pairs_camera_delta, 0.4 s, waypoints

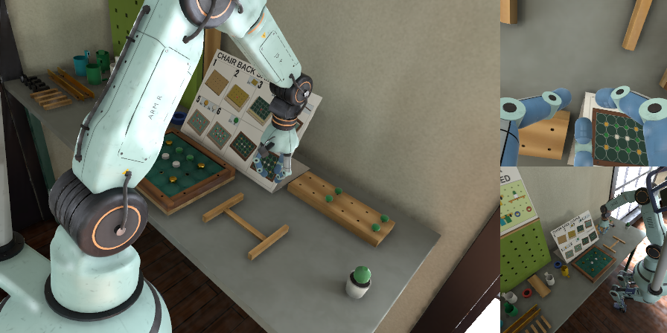R 62 17 976, -12 80 59, -48 -57 67, 27, tips 0 -22 147, 19 11 146, -19 11 146. Base. Camera 678, 12 -80 -59

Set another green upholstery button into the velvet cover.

position x=+144 y=+26 z=+2 rotation rx=-0.1 ry=+1.5 rz=+0.5 grip=+1 thumb thumb_x=+0 thumb_y=+0 thumb_z=+0 index index_x=+0 index_y=+0 index_z=+0 middle middle_x=+0 middle_y=+0 middle_z=+0 | base forward=+0 left=+0 turn_left=+0.0
